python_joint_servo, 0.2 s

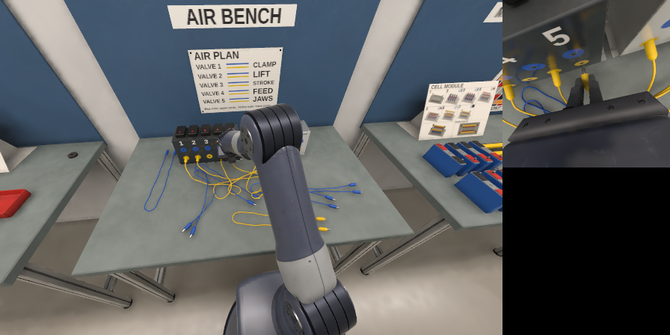R joints -18 47 75 -18 31 32, 660 163 57, 50 0 -87, -1 -100 0, 13. Torso joints 480. Base. Camera 21 145 657, 69 -8 -72, -11 -99 0
arm.servo_j([-0.321, 0.820, 1.309, -0.316, 0.537, 0.562])
arm.gripper.move(0.013)
torso.move(0.480)
base.move(0.000, 0.000, 0.000)

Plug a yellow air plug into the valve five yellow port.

arm.servo_j([-0.321, 0.827, 1.301, -0.320, 0.534, 0.565])
arm.gripper.move(0.000)
